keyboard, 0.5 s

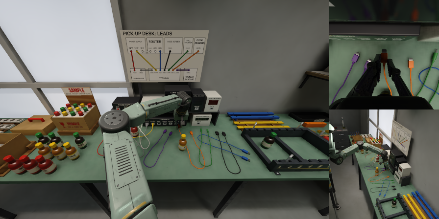R 100 515 585, 0 97 23, 100 0 2, 16. Base. Head 0 33. Camera 580, 0 54 84, 100 0 0

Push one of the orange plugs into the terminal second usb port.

> a5 f16 w14 x16
